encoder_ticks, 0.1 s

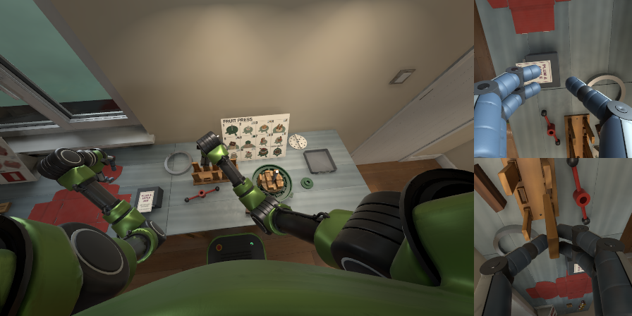R joints -36 18 95 -12 -77 -138, 525 121 233, -8 26 -96, -100 2 8, 6, tips 0 -12 144, 12 11 146, -12 11 146. L joints 42 12 118 25 -96 135, 457 520 314, 3 17 -99, 99 -17 0, 29, tips 0 24 145, 12 -23 146, -12 -22 147. Torso joints 740. Base. Head -6 59. Camera 101 -4 950, 51 -5 -86, -10 -99 0
1637,2254,3128,1916,1172,480,6,0,-12,144,12,11,146,-12,11,146,2529,2189,3388,2337,955,3581,29,0,24,145,12,-23,146,-12,-22,147,740,0,0,2048,1982,2719

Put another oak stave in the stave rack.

1620,2239,3032,1920,1286,491,0,0,7,135,12,-3,139,-12,-4,139,2529,2189,3389,2337,955,3582,29,0,24,145,12,-23,146,-12,-22,147,740,0,0,2048,1982,2719
